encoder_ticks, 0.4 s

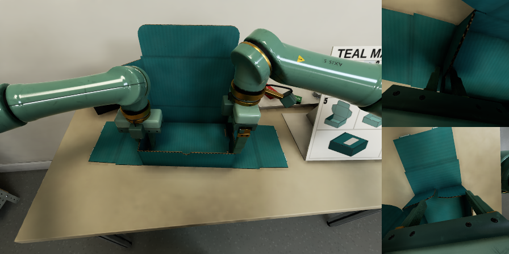R joints 96 32 -81 106 -134 118 -55, 492 -115 86, -3 1 -100, -100 2 3, 95. L joints 92 34 -89 102 113 -105 101, 508 133 18, -1 0 -100, -3 -100 0, 26. Torso joints 207. Base. Head 0 50. Camera 203 0 455, 64 0 -77, 0 -100 0
3140,2411,1123,3254,523,3394,1418,95,3099,2430,1039,3209,3334,848,3192,26,207,0,0,2048,2049,2617

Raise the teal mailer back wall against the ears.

3135,2413,1119,3257,516,3389,1422,95,3097,2421,1044,3178,3329,850,3169,26,207,0,0,2048,2049,2617
